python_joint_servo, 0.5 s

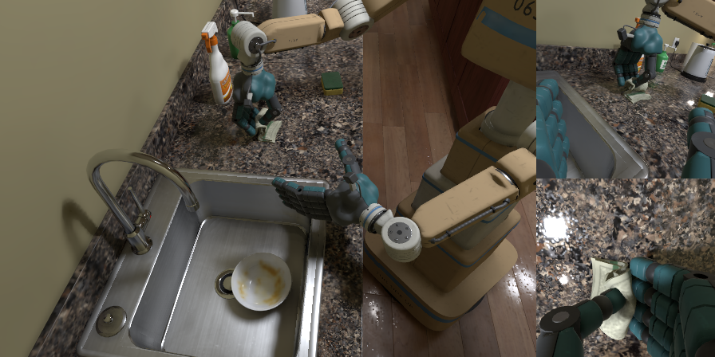R joints 31 37 69 -146 101 -140, 560 -474 929, 1 0 -100, 73 -69 0, 3, tips 0 -13 177, 43 16 183, 14 16 183, -14 16 183, -43 16 183. L joints 48 -4 26 91 -74 -5, 596 -168 989, 0 -99 -11, -97 -2 23, 156, tips 0 97 180, 43 -93 183, 14 -93 183, -14 -93 183, -43 -93 183. Torso joints 636. Camera 974 258 1650, -32 -56 -77, -81 58 -8
right.servo_j([0.533, 0.639, 1.209, -2.540, 1.768, -2.445])
right.gripper.move(0.003)
right.move_thumb(0.000, -0.013, 0.177)
right.move_index(0.043, 0.016, 0.183)
right.move_middle(0.014, 0.016, 0.183)
right.move_ring(-0.014, 0.016, 0.183)
right.move_little(-0.043, 0.016, 0.183)
left.servo_j([0.833, -0.076, 0.461, 1.592, -1.290, -0.087])
left.gripper.move(0.156)
left.move_thumb(0.000, 0.097, 0.180)
left.move_index(0.043, -0.093, 0.183)
left.move_middle(0.014, -0.093, 0.183)
left.move_ring(-0.014, -0.093, 0.183)
left.move_little(-0.043, -0.093, 0.183)
torso.move(0.636)

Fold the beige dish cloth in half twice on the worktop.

right.servo_j([0.589, 0.643, 1.076, -2.528, 1.732, -2.508])
right.gripper.move(0.000)
right.move_thumb(0.000, 0.001, 0.171)
right.move_index(0.043, 0.009, 0.181)
right.move_middle(0.014, 0.009, 0.181)
right.move_ring(-0.014, 0.009, 0.181)
right.move_little(-0.043, 0.009, 0.181)
left.servo_j([0.832, -0.075, 0.462, 1.592, -1.292, -0.087])
